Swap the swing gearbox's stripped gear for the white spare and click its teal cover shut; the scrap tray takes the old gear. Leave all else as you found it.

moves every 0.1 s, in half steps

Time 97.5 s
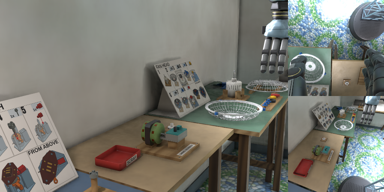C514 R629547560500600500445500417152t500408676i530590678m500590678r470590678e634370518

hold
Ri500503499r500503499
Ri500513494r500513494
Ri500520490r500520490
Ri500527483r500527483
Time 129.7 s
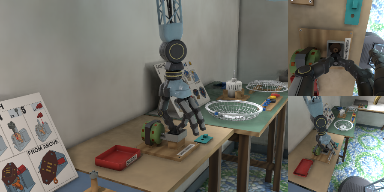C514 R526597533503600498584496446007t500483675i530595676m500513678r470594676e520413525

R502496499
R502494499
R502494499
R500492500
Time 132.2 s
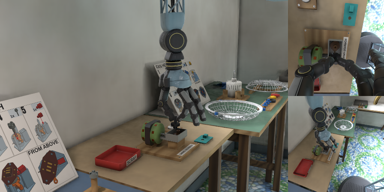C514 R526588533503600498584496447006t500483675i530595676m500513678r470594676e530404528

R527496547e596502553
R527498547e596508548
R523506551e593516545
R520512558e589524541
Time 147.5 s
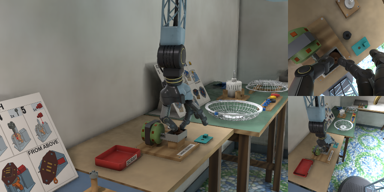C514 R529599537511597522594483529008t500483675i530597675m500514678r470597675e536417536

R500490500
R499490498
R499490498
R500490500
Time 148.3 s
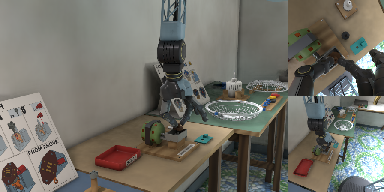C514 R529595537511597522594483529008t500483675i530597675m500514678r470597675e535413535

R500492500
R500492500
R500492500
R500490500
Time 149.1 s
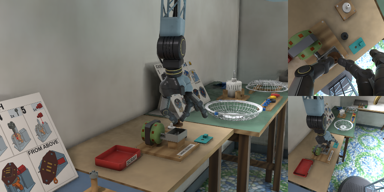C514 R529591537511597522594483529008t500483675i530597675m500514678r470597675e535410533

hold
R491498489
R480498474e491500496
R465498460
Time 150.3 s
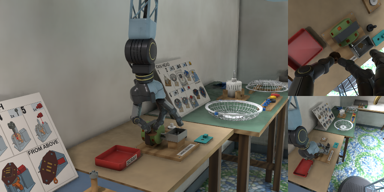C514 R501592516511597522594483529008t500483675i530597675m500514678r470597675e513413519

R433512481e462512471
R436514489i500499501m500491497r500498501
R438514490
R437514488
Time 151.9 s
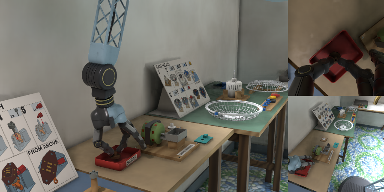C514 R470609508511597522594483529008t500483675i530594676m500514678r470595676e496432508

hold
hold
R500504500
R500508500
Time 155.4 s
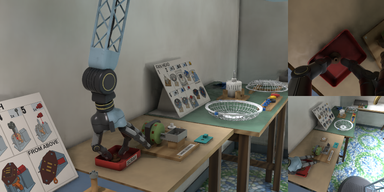C514 R470613509511597522594483529023t500476676i530617663m500522678r470614665e496436508

Ri500505496r500508494
Ri500503497
hold
R502486499
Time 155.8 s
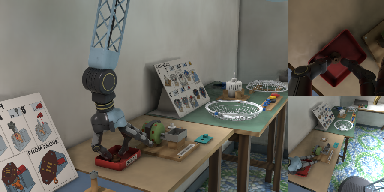C514 R470613509511597522594483529023t500476676i530622659m500522678r470624657e496436508

R502468499
R502454499i500503497
R503452498i500503497
R507440508498508501500e527444519
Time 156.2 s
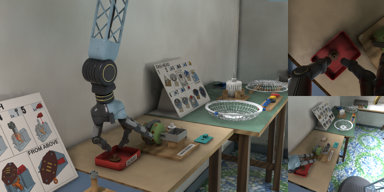C514 R471605508511597522594483529023t500476676i530620662m500522678r470624657e496428507

R517424520495518503500i500503497
R531426542492526502500i500503497
R543444558492530502500i500503497
R549462564490530503500i500503497
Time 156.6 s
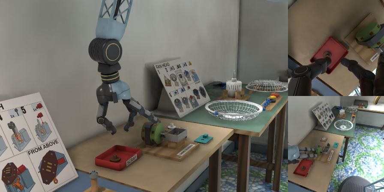C514 R476591516512598517598486514023t500476676i530617663m500522678r470624657e508415516

R549466564490530503500
R551474567493530504500
R551488572495528503500e579496556
R553500575495526503500i500506495
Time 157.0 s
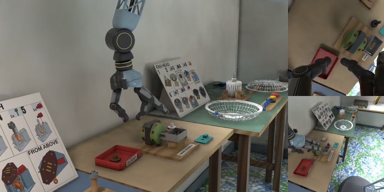C514 R487585530511599509599489493023t500476676i530616665m500522678r470624657e524410527

R555502579496526505500
R558500580496526505500
R559502577496526505500i500505496
R557504578496526505500i500505496
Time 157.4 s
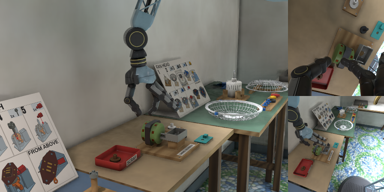C514 R499586546510599504596492474023t500476676i530619662m500522678r470624657e541412537

R555502579497526506500i500505496
R554502577497526506500i500504496
R554502577496526505500
R555514579498522504500i500503497
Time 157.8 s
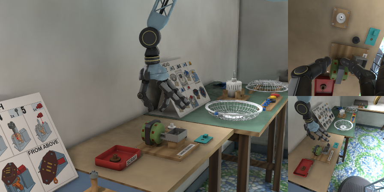C514 R509586560506600500591494459023t500476676i530622659m500522678r470624657e559416545

R555530579499518505500
R554540577500514504500i500505496
R555542579499514503500e574566524
R544542563499510503500i500502498e572570520
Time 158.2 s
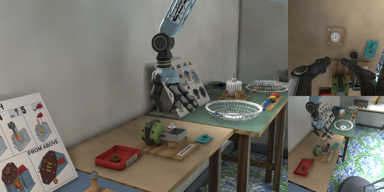C514 R522594579503600497584496446023t500476676i530625657m500522678r470624657e574427550

R531540542e552562514
R520538526503500501500e525546506
R514538520
R511532515
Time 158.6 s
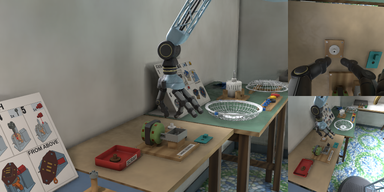C514 R527602586503600497583496445023t500476676i530625657m500522678r470624657e582439552

R507522508
R502514503
R500514500
R500514500
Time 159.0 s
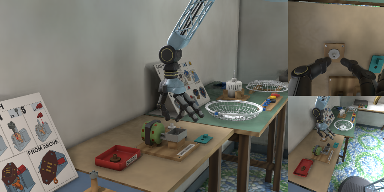C514 R528606588503600498583496445023t500476676i530625657m500522678r470624657e582443552

R499514503
R499510503
R500504500
hold
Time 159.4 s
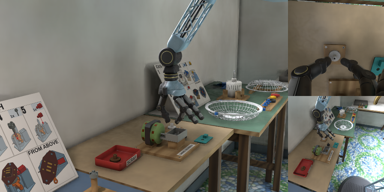C514 R528608588503600498583497445023t500476676i530625657m500522678r470624657e582445552

hold
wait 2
R500504500500504500500
R499508503500510500500
R498510504500512500500
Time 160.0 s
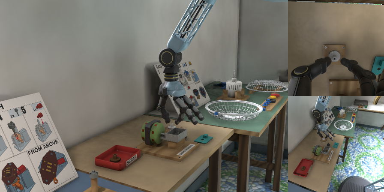C514 R528609588502600498581497442023t500476676i530625657m500522678r470624657e581445552

R497508502500510500500
R498508501502506499500
R501508502
R500508500
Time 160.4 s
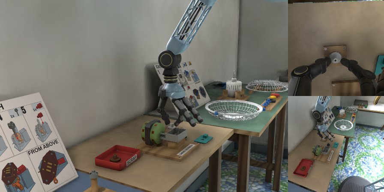C514 R528611589503600498578497438023t500476676i530625657m500522678r470624657e580447552

R500506500
hold
hold
R500500500
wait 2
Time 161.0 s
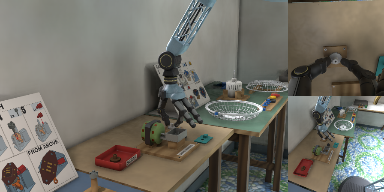C514 R528612589503600498578497438023t500476676i530625657m500522678r470624657e579448552

hold
R499502498
Rt500501500m500498500
R502502499t500504500m500495500
Rm500495500
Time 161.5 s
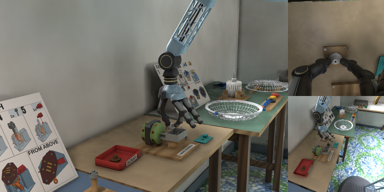C514 R528613589503600498578497438019t500478676i530625657m500519678r470624657e579448552

R500500500t500504500m500495500
Rt500504500m500495500
Rt500504500m500499500
Rt500502499i500499501m500495498
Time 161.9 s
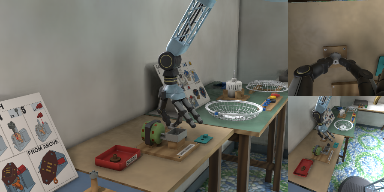C514 R528612589503600498578497438012t500481676i530625657m500517679r470624657e579448552

Rt500503498i500495504m500492496r500496503
Rt500503498i500493506m500491496r500493506
Rt500506498i500493506m500491497r500492506
Rt500507498i500492506m500491497r500492506
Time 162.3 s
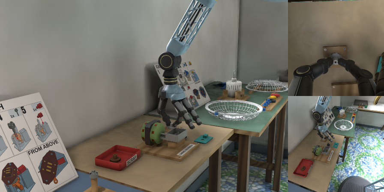C514 R528613589503600498578497438010t500481675i530619662m500514677r470618662e579448552

Ri500492506m500490497r500492506
Rt500508498i500492506m500488496r500492505
Rt500508497i500492505m500487495r500492505
Ri500492505r500492505
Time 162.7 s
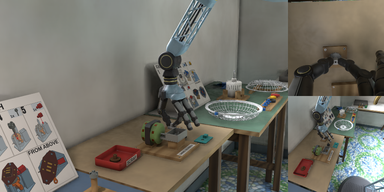C514 R528613589503600498578497438008t500482675i530607670m500514677r470607670e579448552

Rt500509497r500492505
Ri500494503r500492505
hold
R502498499i500495502r500496502
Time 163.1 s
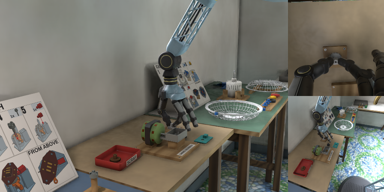C514 R528613589503600498578497438008t500482675i530600674m500514677r470599675e579448552

R502494499i500495502
R500492500i500495502
R500492500
R500490500r500498500
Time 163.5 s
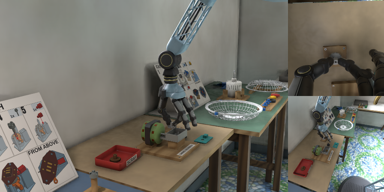C514 R528611588503600498578497438008t500482675i530596676m500514677r470597676e579447552

R500488500
R500486500
R499486498
R499484498
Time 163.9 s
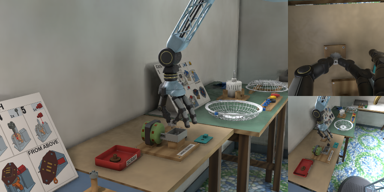C514 R528609589503600498578497438008t500482675i530595676m500514677r470595676e580444552

R499486498
R500490500
hold
hold
hold
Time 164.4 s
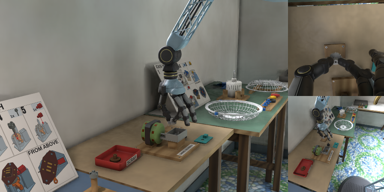C514 R528607588503600498578497438008t500482675i530595676m500514677r470595676e580442552

R501486495
R501474490497500499500
R502468487e513472499
R501470481e513472499
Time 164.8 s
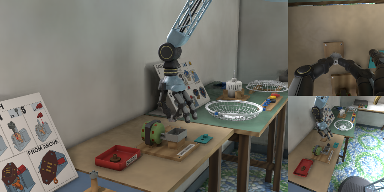C514 R528603587503600497578496438008t500482675i530595676m500514677r470595676e581438552

R500470468500498500500e505460497
R499472447500496500500e494450494
R500470437500494500500e486444492
R502468436498494501500e483446491
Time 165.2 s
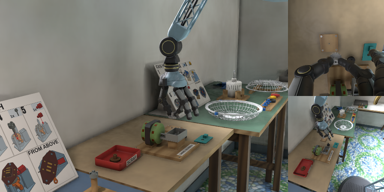C514 R528596577503600498580497440008t500482675i530595676m500514677r470595676e580428551

R500468437497494499500e482448490
R501472439499492498500e482454490
R499480436500482500500e480460489
R503488433498474501500e475468489
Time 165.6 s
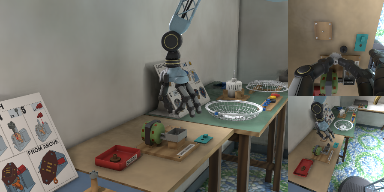C514 R528590564503600498584497446008t500482675i530595676m500514677r470595676e575418548

R505494432497472499500e471474489
R503494433499470498500e465474488
R502494432499470498500
R501494434500470500500
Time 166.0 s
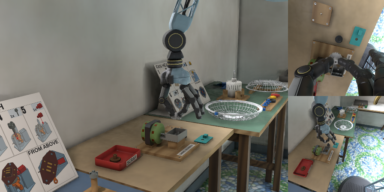C514 R529589550503600498594496466008t500482675i530595676m500514677r470595676e567412546

R502498455500468500500
R503504473497466499500
R503508485497464499500
R503508485500464500500
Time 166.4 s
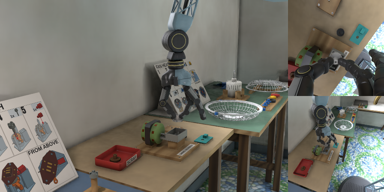C514 R529590543504600499599496490008t500482675i530595676m500514677r470595676e563410544

R500508484500464500500e485504497
R498506485500464500500e490504499
R501508486500464500500e490504499
R501508486500466500500
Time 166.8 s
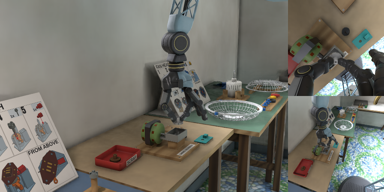C514 R529591540504600500598496517008t500482675i530595676m500514677r470595676e559411543

R499512491500474500500
R500514496500484500500
R500516500499488498500
R499514503501490497500
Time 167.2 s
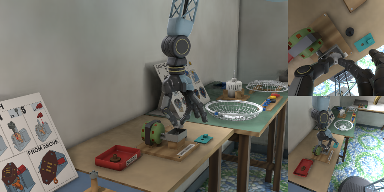C514 R529594538504600500595496532008t500482675i530595676m500514677r470595676e557413543

R498508501502494499500
hold
hold
hold
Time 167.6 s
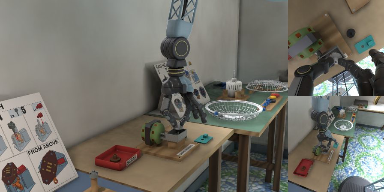C514 R529595538504600501594496535008t500482675i530595676m500514677r470595676e555414543

R499504498
R499508498
R502510499t500509496m500488496
R502510499
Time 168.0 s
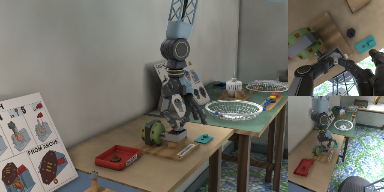C514 R529597538504600501594495534008t500483675i530595676m500514678r470595676e555415543

R502510499
R500510500
R500506500
hold
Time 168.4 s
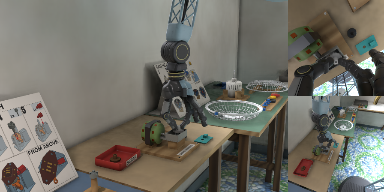C514 R529599538504600501594495534008t500483675i530595676m500514678r470595676e555417544

hold
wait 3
R499500498
R499502498
R497504499e504506502
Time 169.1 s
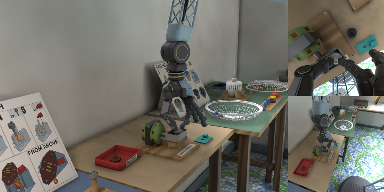C514 R529599538504600501594496534008t500483675i530595676m500514678r470595676e555418544

hold
R500504500
hold
R500504500
